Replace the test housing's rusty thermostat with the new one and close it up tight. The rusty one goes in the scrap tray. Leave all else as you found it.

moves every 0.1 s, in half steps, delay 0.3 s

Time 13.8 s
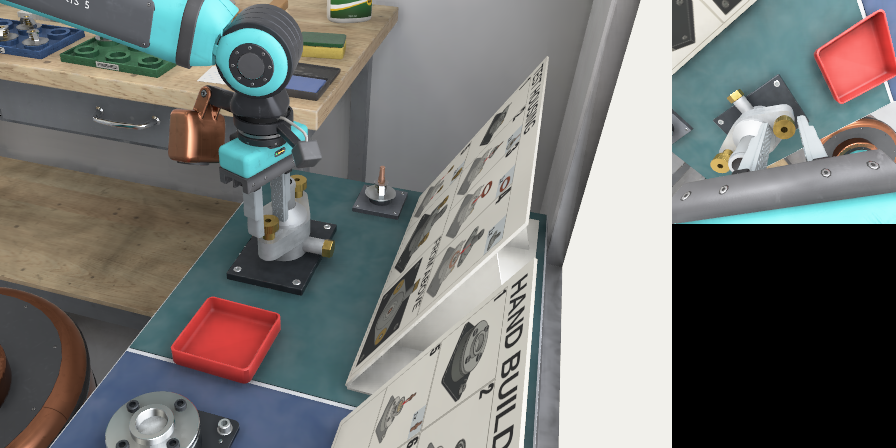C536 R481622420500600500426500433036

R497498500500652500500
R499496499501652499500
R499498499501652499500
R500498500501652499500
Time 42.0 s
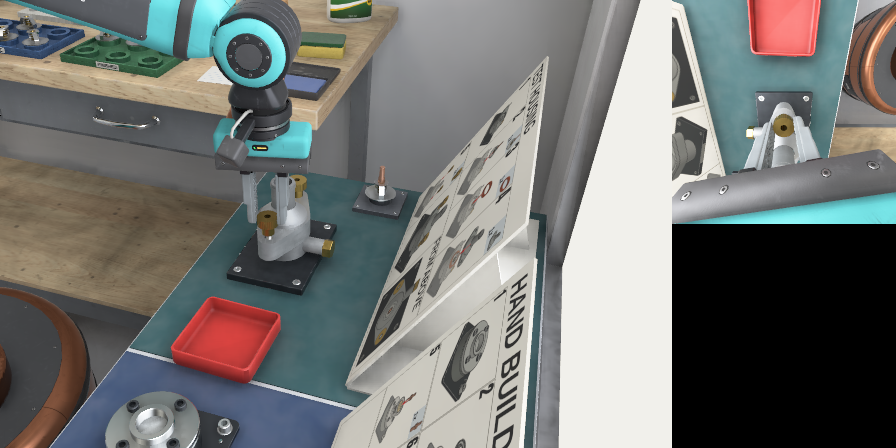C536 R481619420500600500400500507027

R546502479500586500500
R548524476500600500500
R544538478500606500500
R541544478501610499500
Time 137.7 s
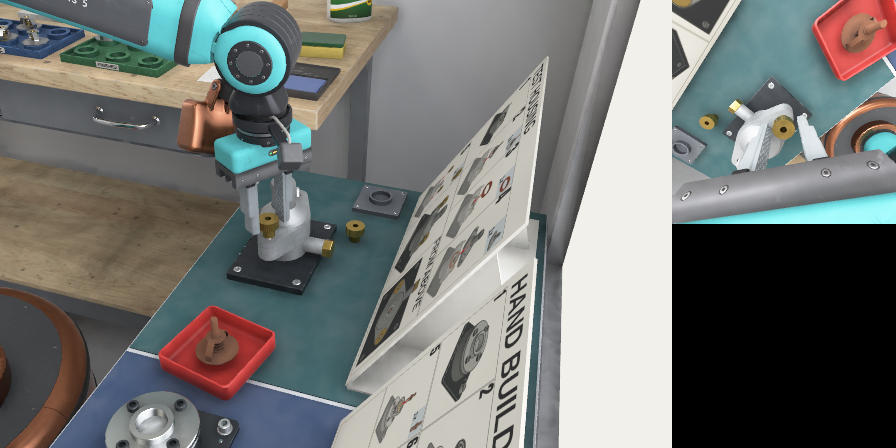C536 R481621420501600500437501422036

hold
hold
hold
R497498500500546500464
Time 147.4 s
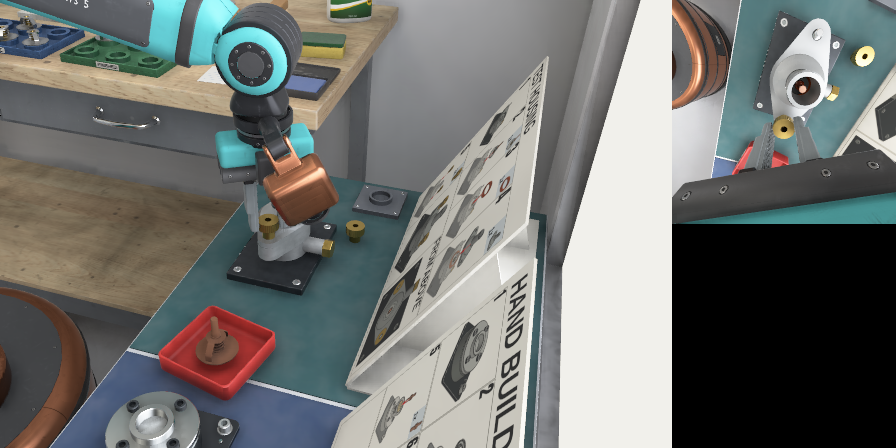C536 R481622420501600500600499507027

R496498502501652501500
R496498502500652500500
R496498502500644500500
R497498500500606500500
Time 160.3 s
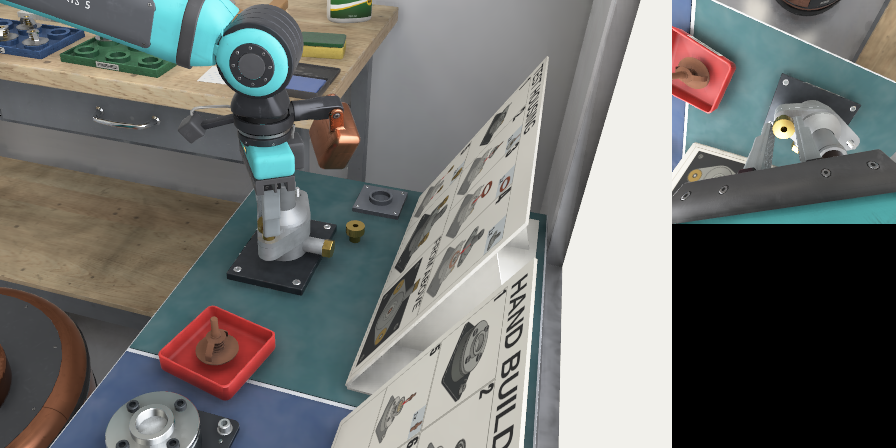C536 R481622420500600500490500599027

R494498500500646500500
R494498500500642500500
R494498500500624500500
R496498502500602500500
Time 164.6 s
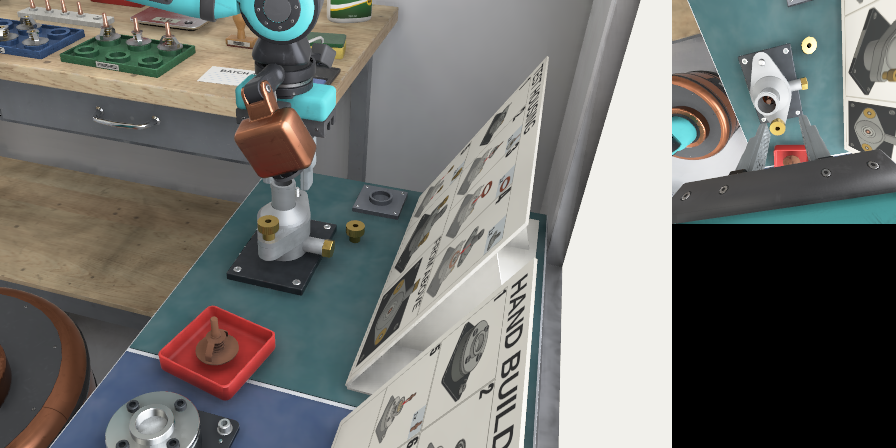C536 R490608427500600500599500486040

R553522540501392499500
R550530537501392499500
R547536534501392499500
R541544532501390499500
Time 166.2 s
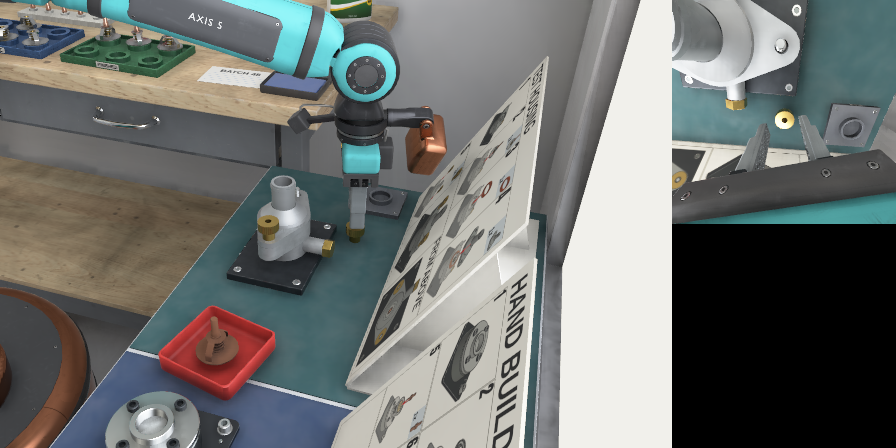C536 R511633442500600500498500600040

R499514499
R499528499
R499534499
R496530499
R497518500
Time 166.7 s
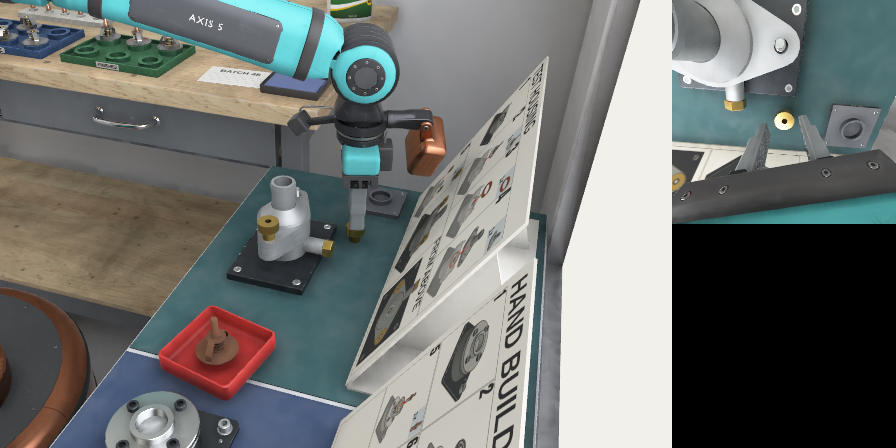C536 R511635442500600500498500600040

hold
hold
hold
R496496499500500500460
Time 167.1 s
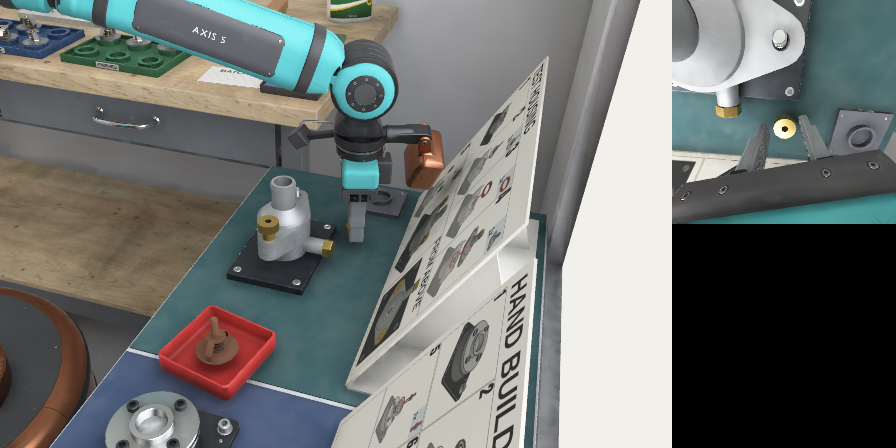C536 R511639442500600500498500600040

hold
hold
hold
hold
hold
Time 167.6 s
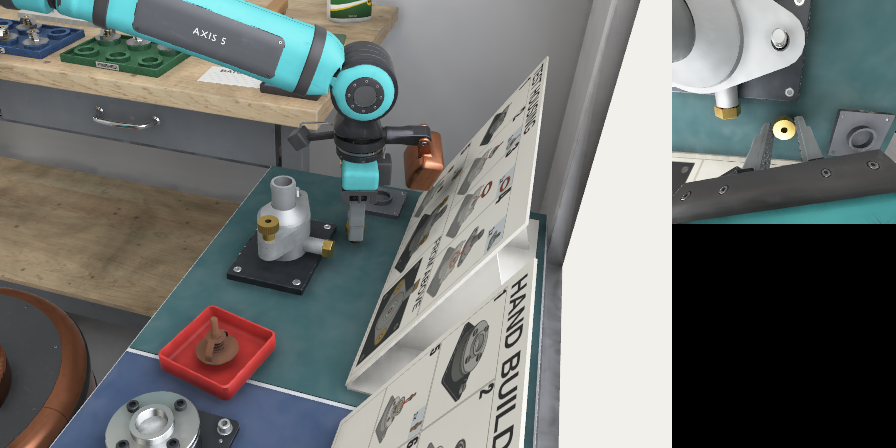C536 R510639442500600500498500600027

R497474500500490500500
R493452502500476500500
R487434502500448500500
R479428503500422500500
R470430503500402500500
R465434503500394500500
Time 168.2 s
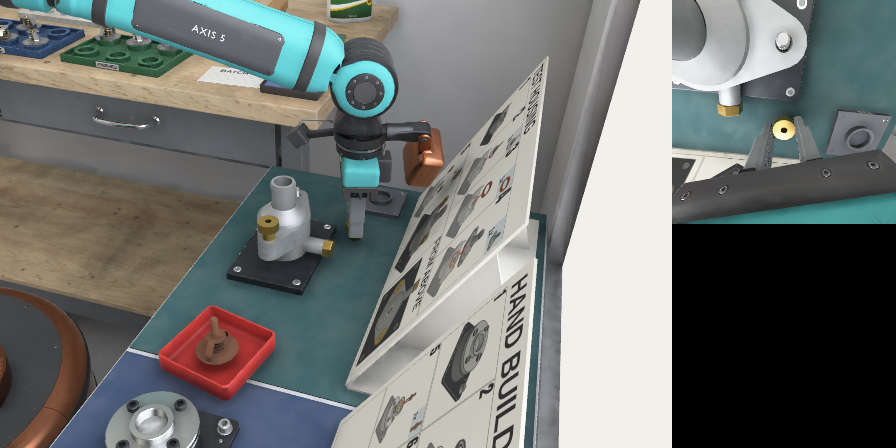C536 R510636442500600500491500600027

R458440505500392500500
R454446507500392500500
R448452510500390500500
R442456510500390500500
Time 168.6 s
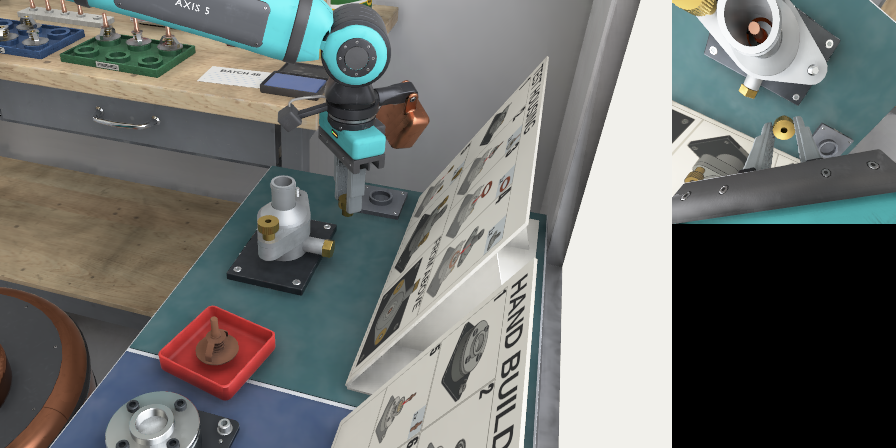C536 R506625443500600500444500583027

R438462509501394501500
R434468508501404501500
R442486507501428501500
R455502508500454500500
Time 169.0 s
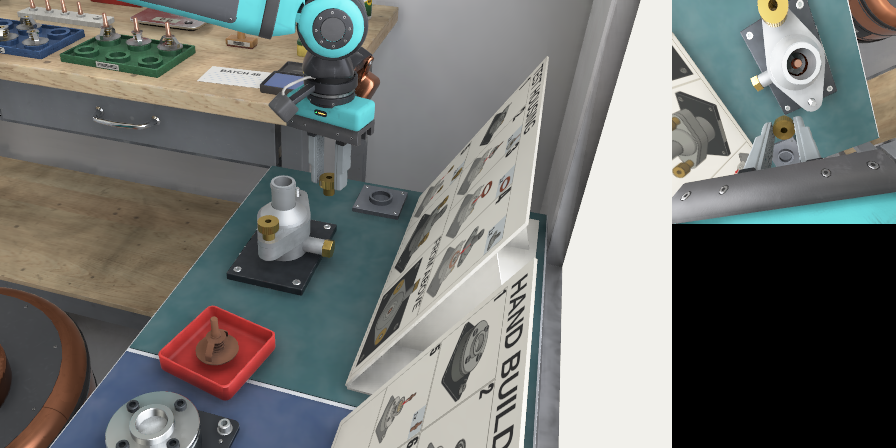C536 R498618444500600500407501537027

R473510506
hold
hold
R496498499
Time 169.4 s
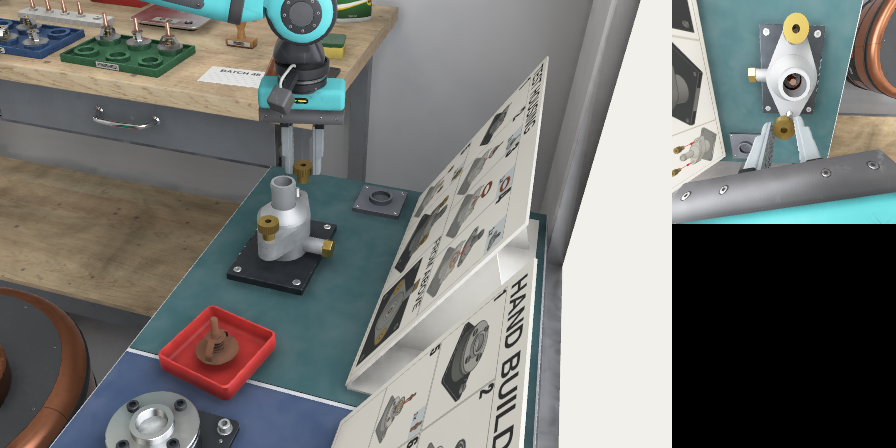C536 R490617446500600500400500499027

hold
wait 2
R497506500
R497514500
R497520500
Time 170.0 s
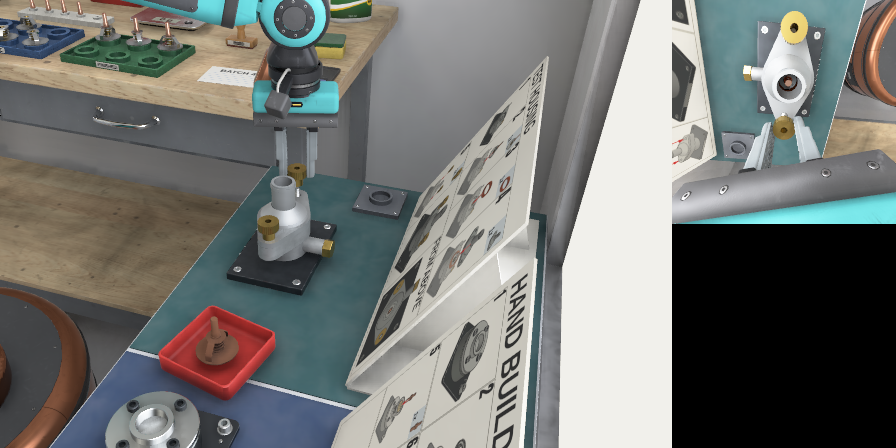C536 R489617446500600500400500497027

R499518499
R499510499
R499504499
hold
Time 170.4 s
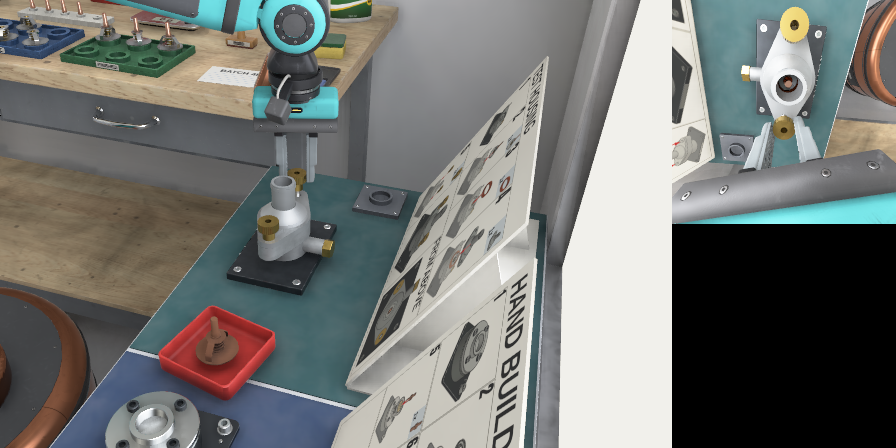C536 R489620446500600500400500497027

hold
R499498499500544500500
R497500500500590500500
R497500500500628500500
R497500500500642500500
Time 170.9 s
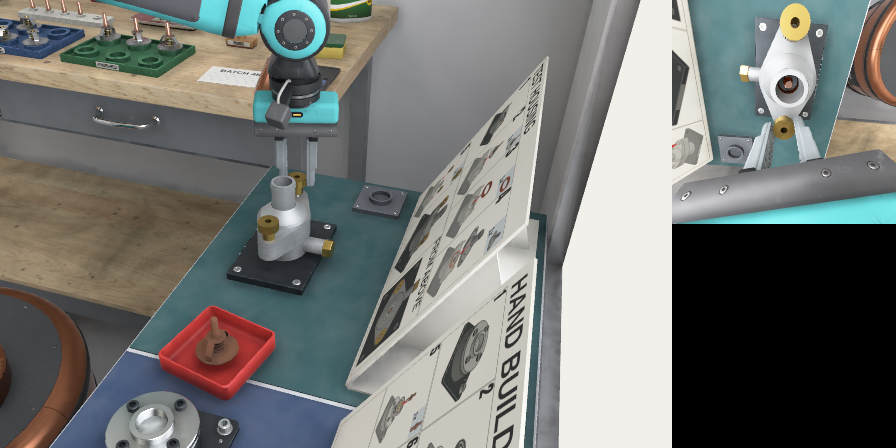C536 R489621446500600500400500498027

R497500500500646500500
R497500500500648500500
R499500499500650500500
R499500499500650500500
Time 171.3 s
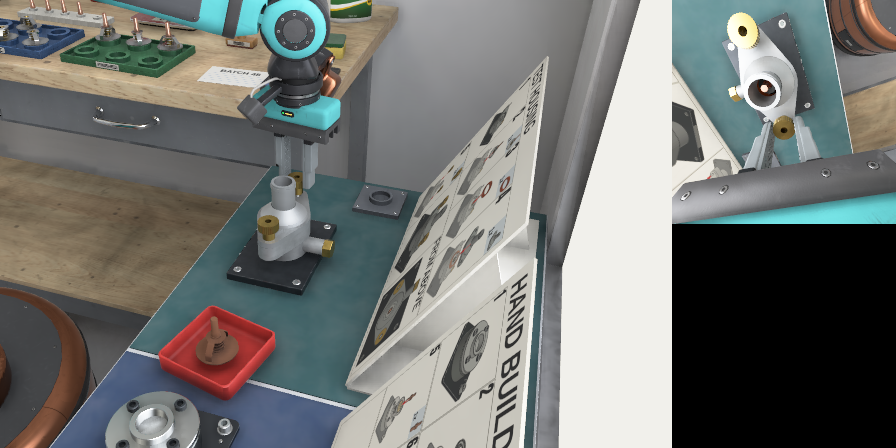C536 R489621446500600500418500558027

R497500500500650500500
R497500500500650500500
R497500500500650500500
R497500500500650500500
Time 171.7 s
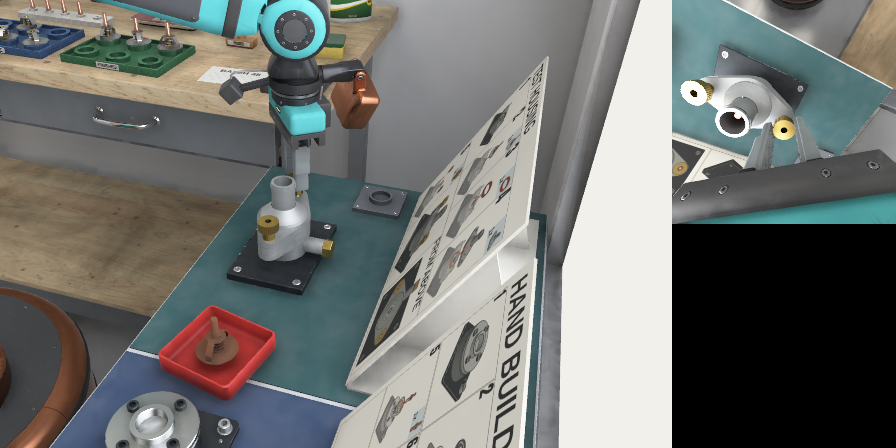C536 R489621446500600500485500599027

R497500500500648500500
R497500500500648500500
R497500500500648500500
R497500500500650500500
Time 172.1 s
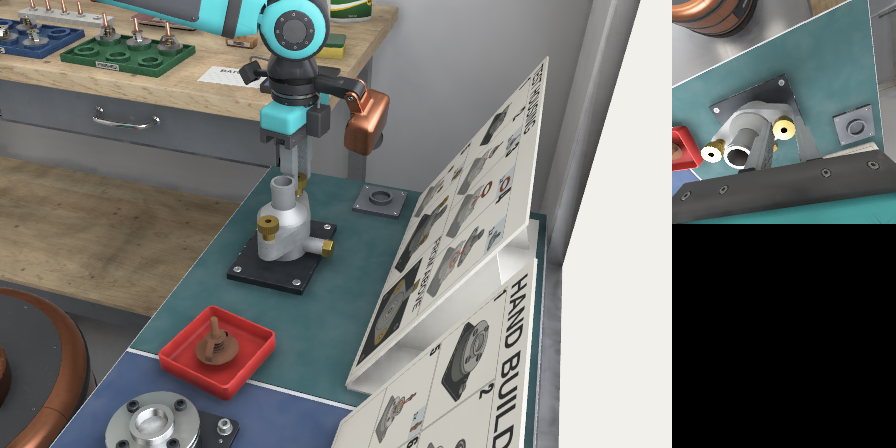C536 R489621446500600500561500579027

R497500500500650500500
R496500499500650500500
R496500499500650500500
R496500499500650500500
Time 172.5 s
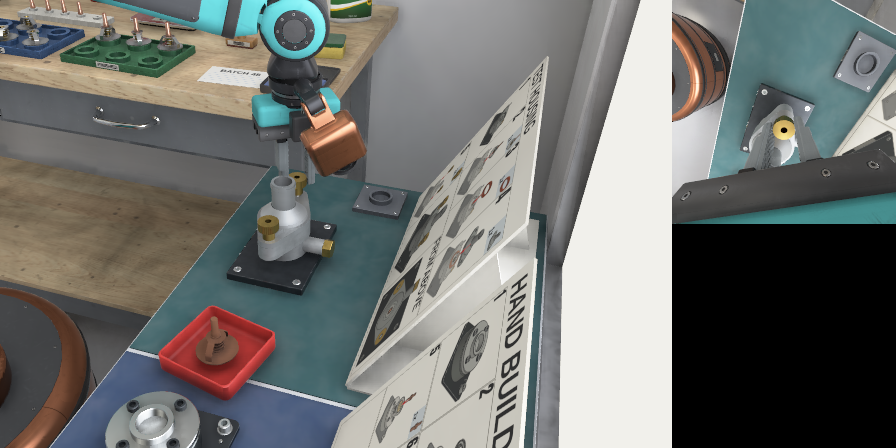C536 R489621446500600500599500511027

R496500499500650500500
R496500499500642500500
R496500499500604500500
R496500499500560500500
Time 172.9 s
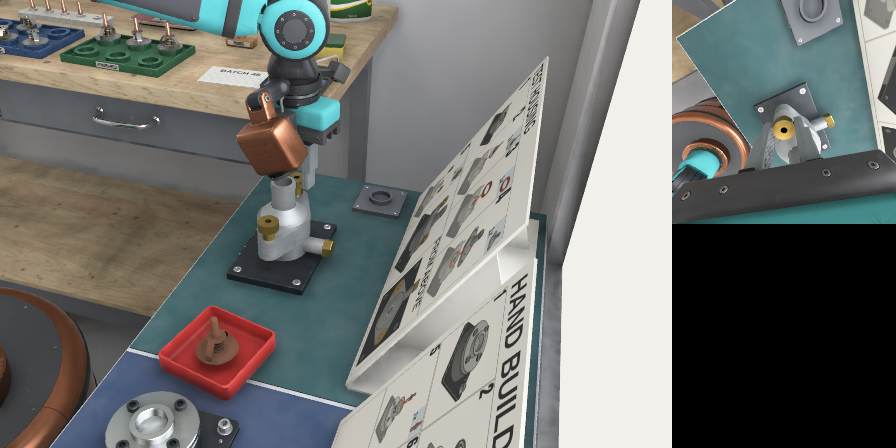C536 R489621446500600500577500436027

hold
R496500499500508500500
hold
hold
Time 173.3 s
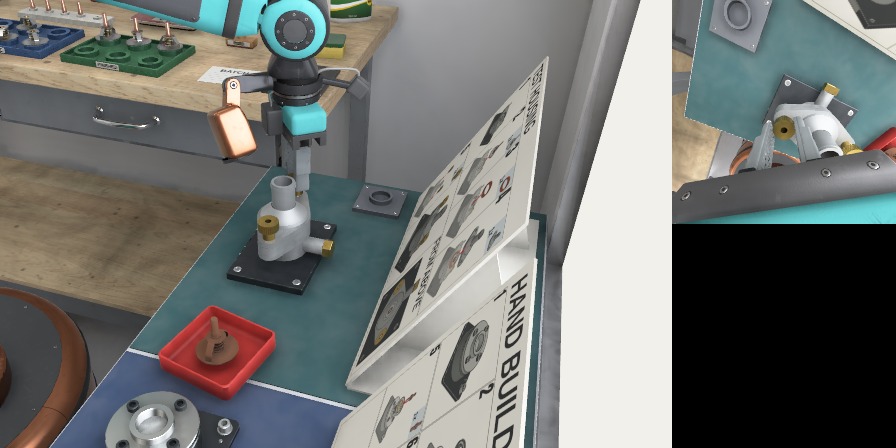C536 R489621446500600500532500405027

R497496500
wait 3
R497498500500454500515
R496498499500408500509
R496500499500370500500
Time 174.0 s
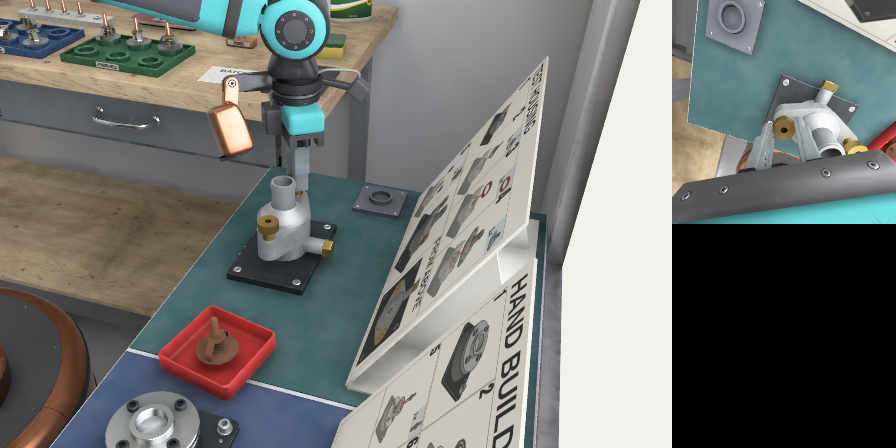C536 R489621446500600500530500405027

R497500500500354500500
R497498500500350500500
R497498500500348500504
R497496500500348500500
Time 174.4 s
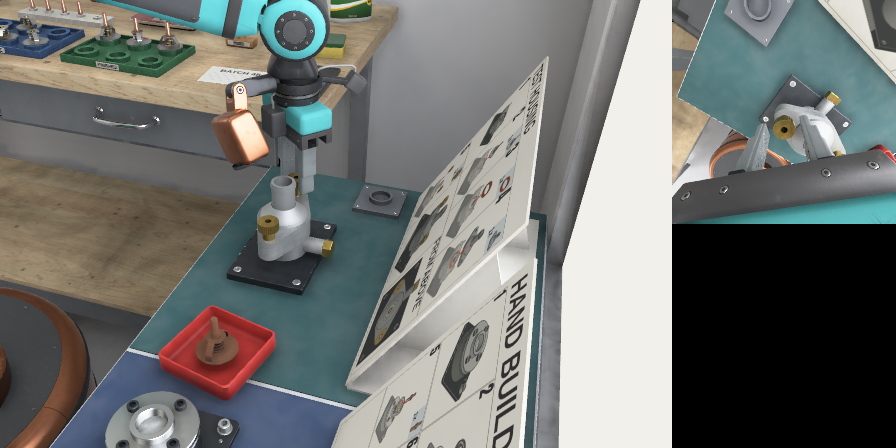C536 R489621446500600500569500428042

R497496500501348499500
R497496500501348499500
R497496500501348499500
R499496499500348497500
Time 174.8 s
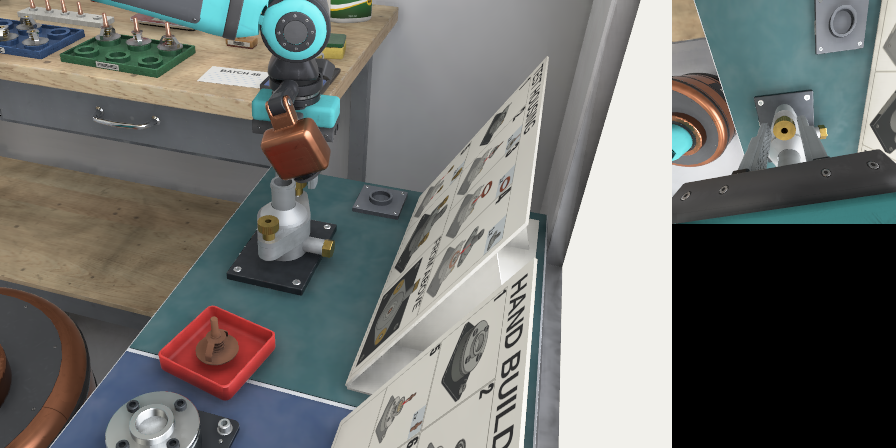C536 R489622446500600500600500502036

R499496499500348497500
R499498499500348500500
R497498497500348500500
R499498499500348500500
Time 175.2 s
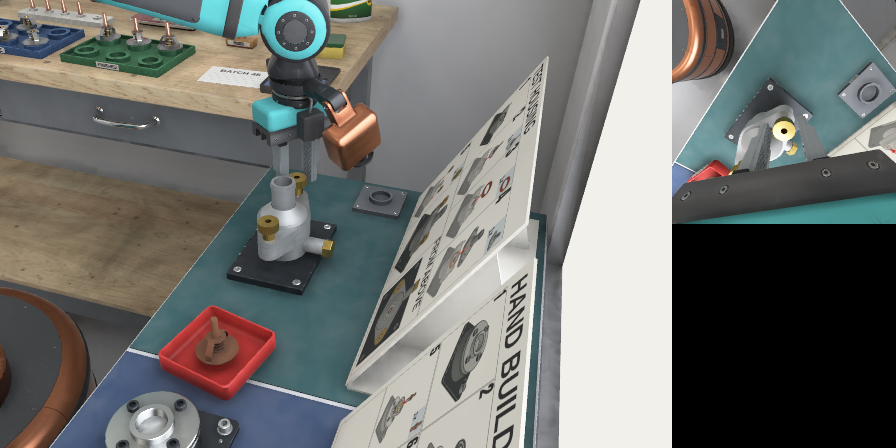C536 R489621446500600500567500575036

R497496500501348499500
R497496500501348499500
R497496500500350500500
R499498499500350500500
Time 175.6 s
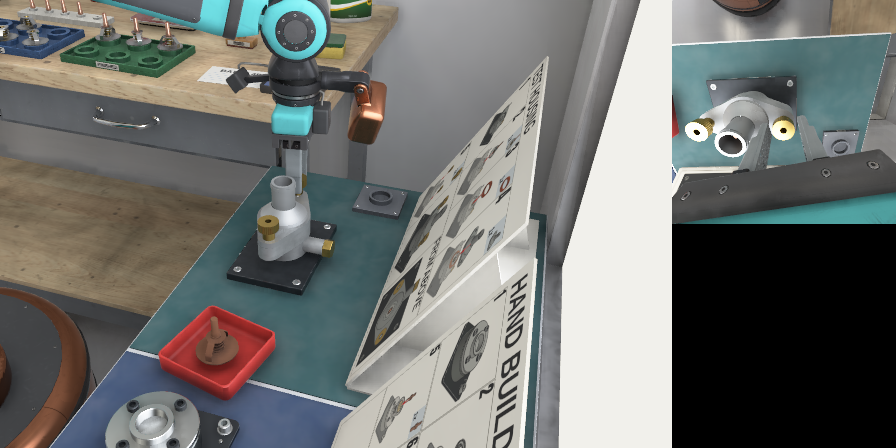C536 R489622446500600500490500600036

R499498499500348500500
R497498497500348500500
R496498499500348500500
R496496499500348500500
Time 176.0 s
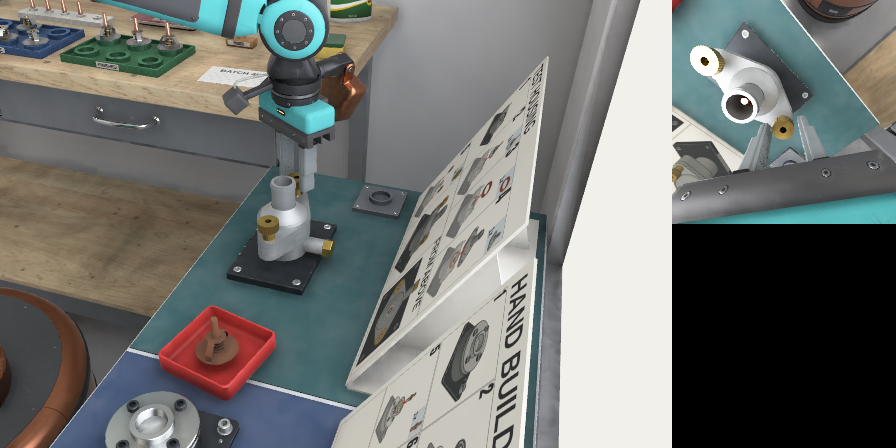C536 R489621446500600500421500561036

R497496500500348500500
R497496500500348500500
R499496499500348500500
R499498499499348501500
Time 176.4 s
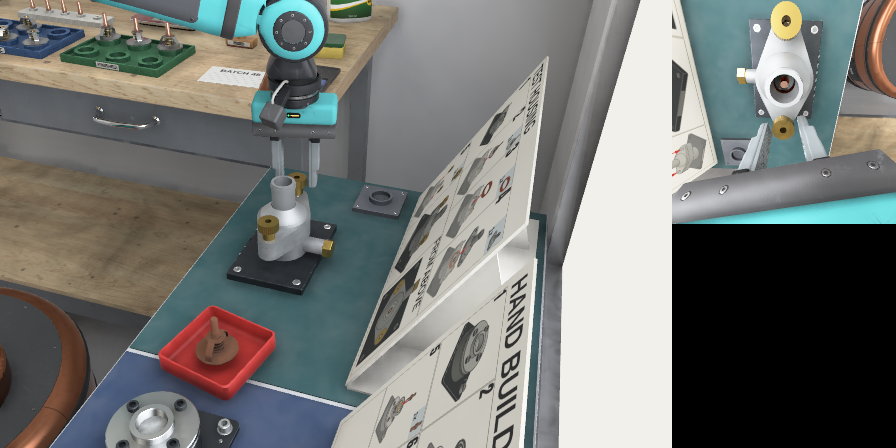C536 R489621446500600500401500483036

R499498499499356501500
R499498501500394500500
R497496500500438500500
R497496500
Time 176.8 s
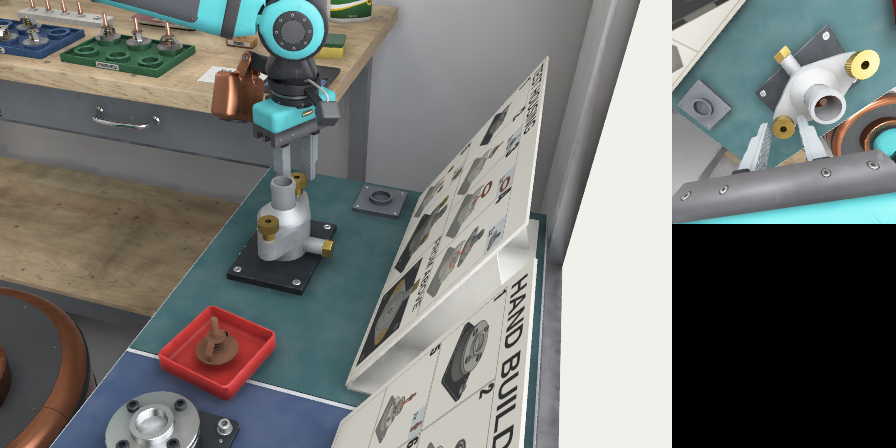C536 R489621446500600500445500416036

hold
hold
hold
R499498499500546500464
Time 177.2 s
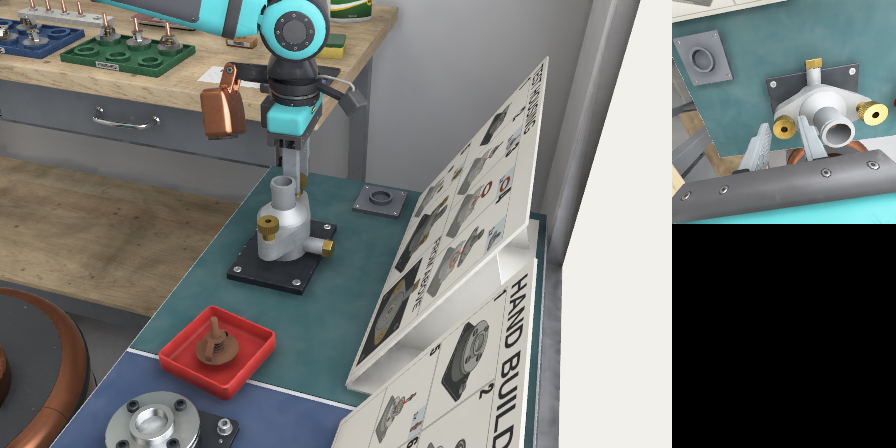C536 R489621446500600500479500402036

R497498500500592500500
R497498500500632500500
R497498500500646500500
R497498500500652500500
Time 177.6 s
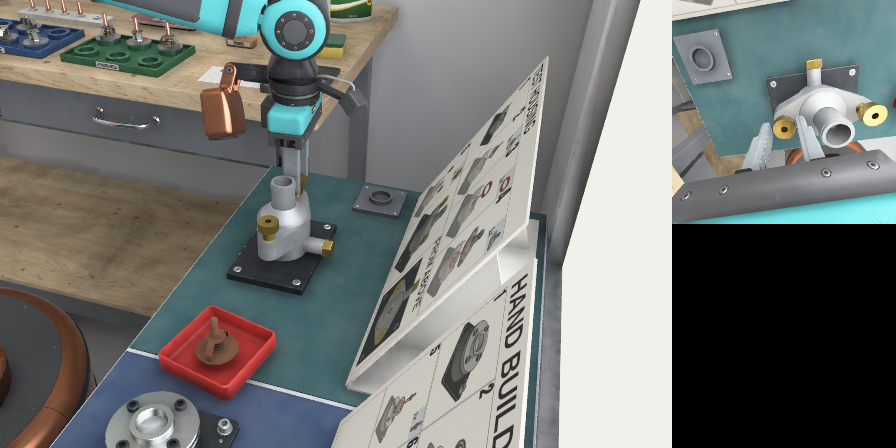C536 R489621446500600500470500405027

R496496499500652500500
R496496499500652500500
R497496500500652500500
R496496499500652500500
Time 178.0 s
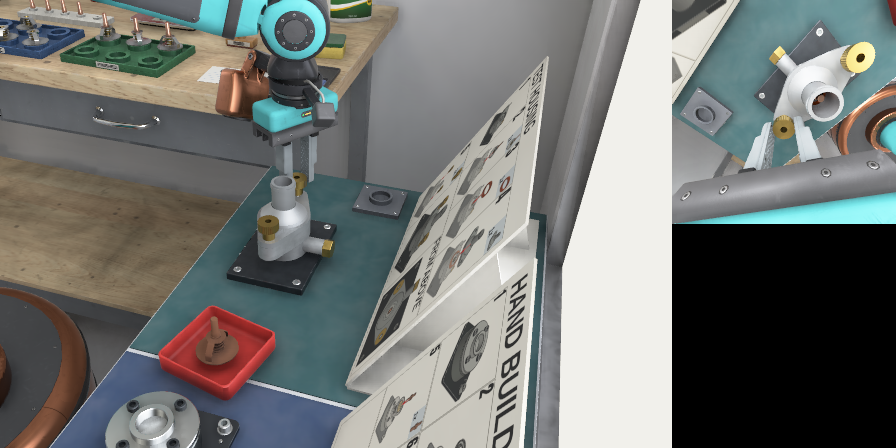C536 R489621446500600500412500453027

R496496499500652500500
R496496499500652500500
R496496499500652500500
R496496499500652500500
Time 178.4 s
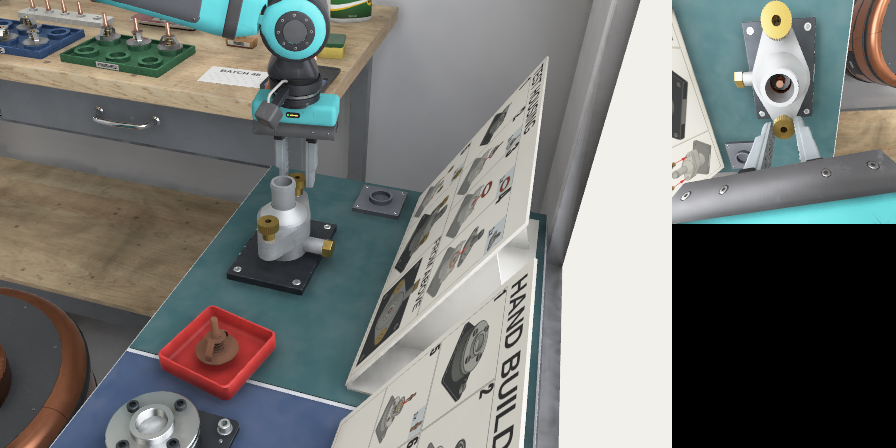C536 R489621446500600500405500533027

R496498499500652500500
R496498499500652500500
R496498499500652500500
R496498499500652500500
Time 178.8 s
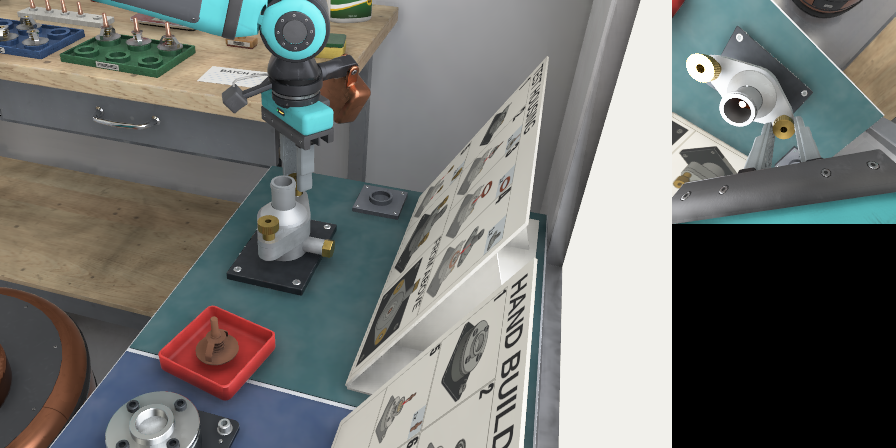C536 R489621446500600500460500591027

R496498499500652500500
R494498500500652500500
R494498500500652500500
R496498499500652500500
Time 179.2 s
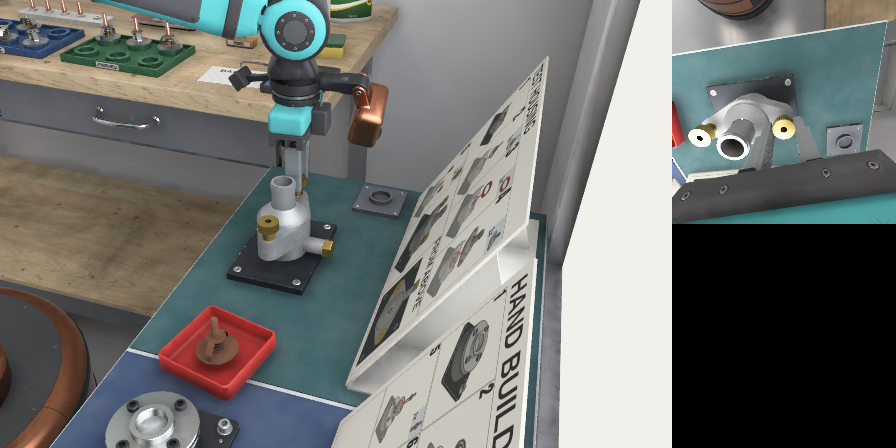C536 R489622446500600500540500592027

R497498500500652500500
R497498500500652500500
R497498500500652500500
R497498500500652500500
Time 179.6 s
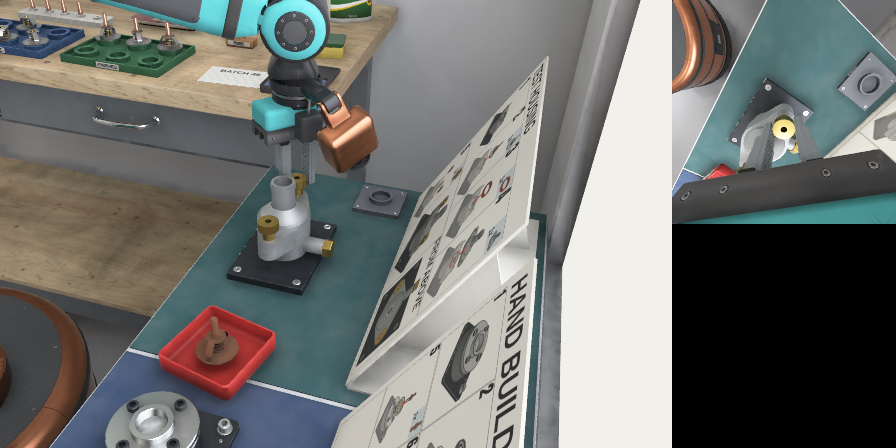C536 R489622446500600500594500533027

R497498500500652500500
R497498500500652500500
R497498500500644500500
R497498500500606500500
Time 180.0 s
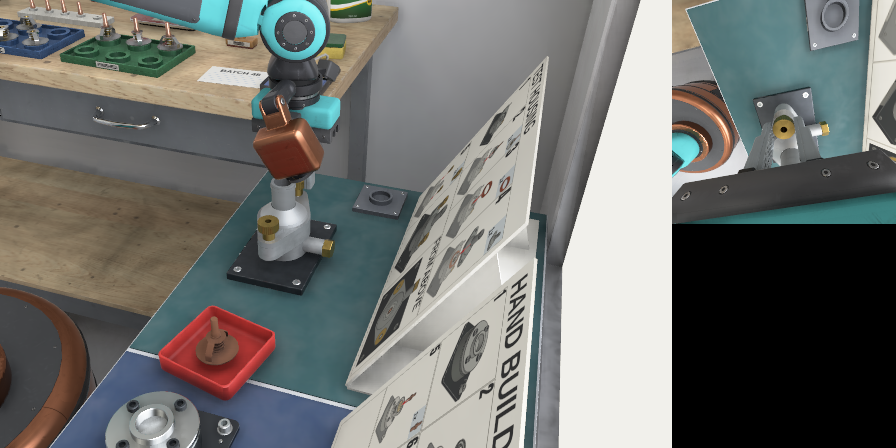C536 R489622446500600500589500454027

R497498500500562500500
hold
hold
hold
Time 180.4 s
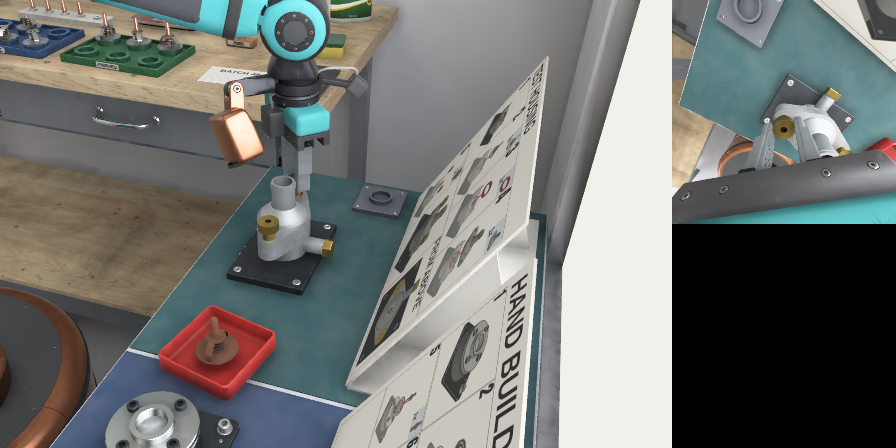C536 R489622446500600500536500407027

hold
R497498500500454500515
R497498500500408500509
R497498500500370500500
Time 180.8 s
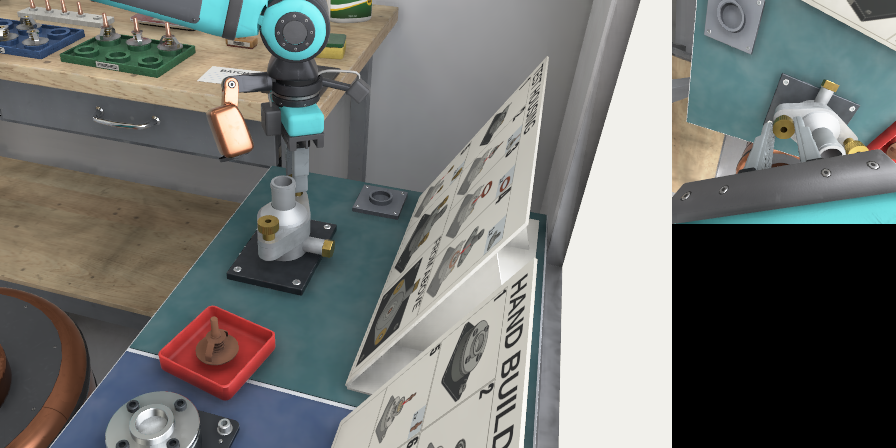C536 R489622446500600500530500405027

R497496500501354499500
R499496499501350499500
R499496499501348499500
R499496499499348499500
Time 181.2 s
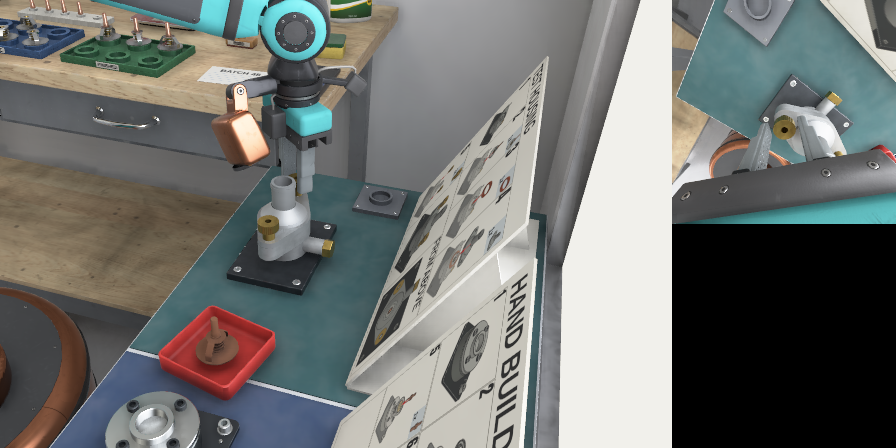C536 R489622446500600500569500428036

R497496500499348499500
R497496500499348499500
R497496500500348500500
R497498500500348500500
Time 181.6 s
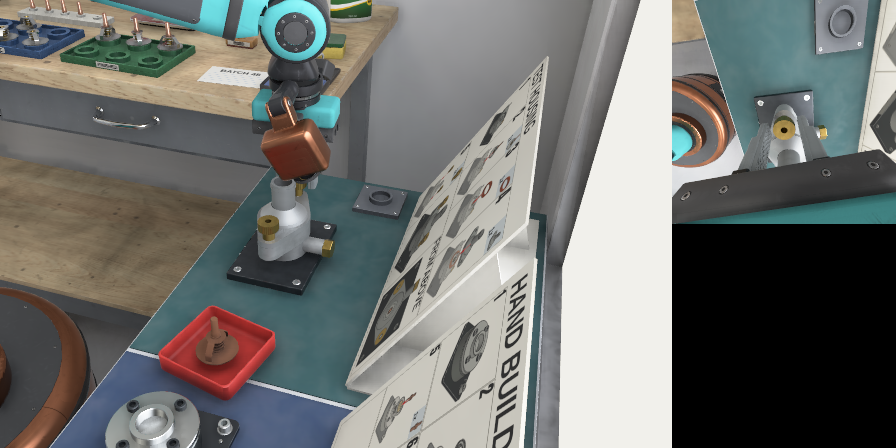C536 R489622446500600500600500502036

R499498499501348499500
R496498499501348499500
R496496499501348499500
R496496499500348500500
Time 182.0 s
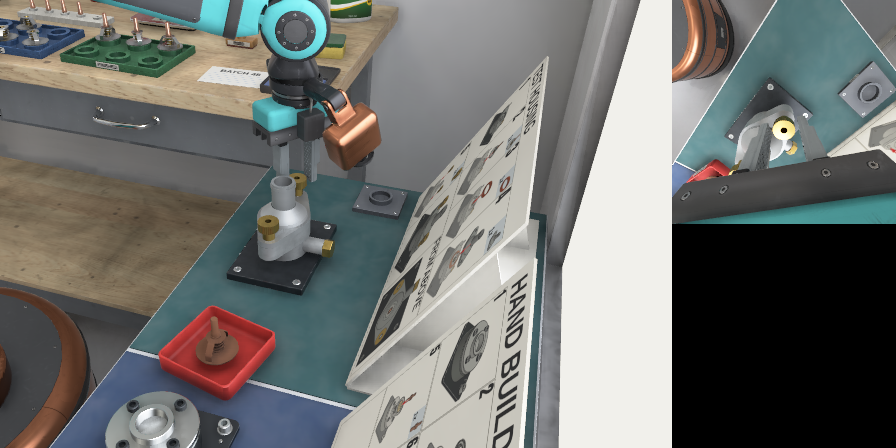C536 R489622446500600500567500575036

R499496499500348500500
R499498499500348500500
R499498499500348500500
R497498500500348500500
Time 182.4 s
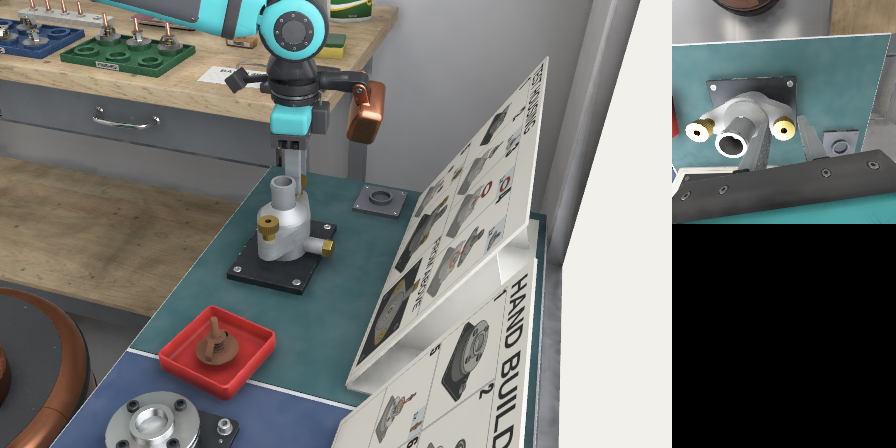C536 R489621446500600500491500600036

R496498499500350500500
R497498500500350500500
R499496499500348500500
R499496499500348500500
